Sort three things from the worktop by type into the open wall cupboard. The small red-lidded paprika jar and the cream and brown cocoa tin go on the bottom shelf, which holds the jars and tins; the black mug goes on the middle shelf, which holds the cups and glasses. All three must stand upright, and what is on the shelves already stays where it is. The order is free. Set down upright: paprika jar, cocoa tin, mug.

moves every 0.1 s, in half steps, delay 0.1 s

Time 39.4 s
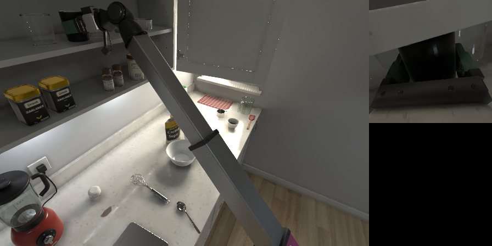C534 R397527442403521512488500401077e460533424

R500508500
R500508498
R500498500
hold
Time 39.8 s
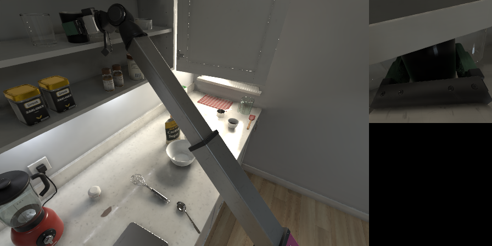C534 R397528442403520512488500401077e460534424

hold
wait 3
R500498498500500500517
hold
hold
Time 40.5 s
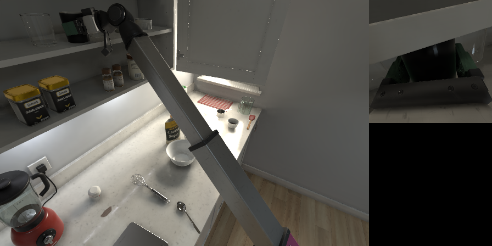C534 R397528442403521512488500401077e460534424

hold
R502498500
R521498499
R545500494
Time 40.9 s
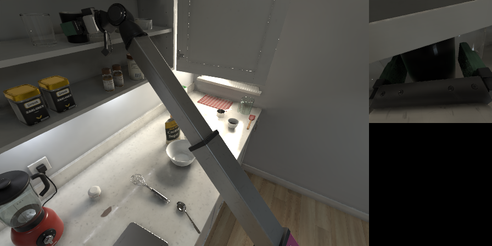C534 R398528442403521512488500401094e460534424

R570504490
R589508488
R599512489
R599514489
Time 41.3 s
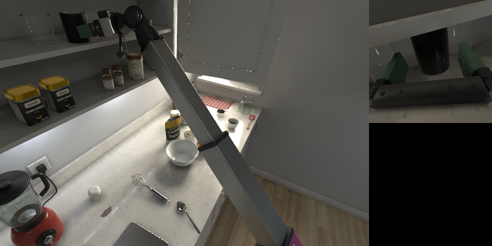C534 R414529440403521512488500401094e473535422

R591514489
R580514492
R562512492
R547508493
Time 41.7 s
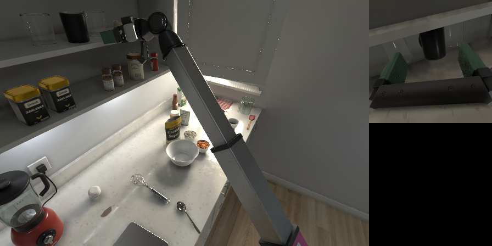C534 R433532437403521512488500401094e492539419

R528504496
hold
hold
hold
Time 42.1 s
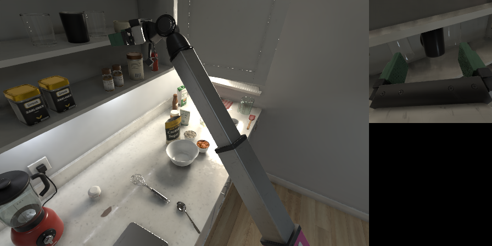C534 R438533437403521512488500401094e499541418

hold
hold
hold
hold
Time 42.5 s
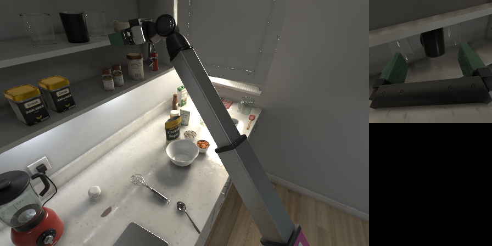C534 R438533437403521512488500401094e499541418

R500498500
hold
hold
hold
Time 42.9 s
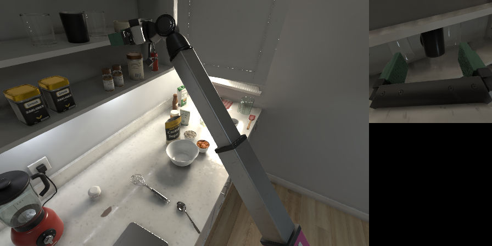C534 R438533437403521512488500401094e499541418

done
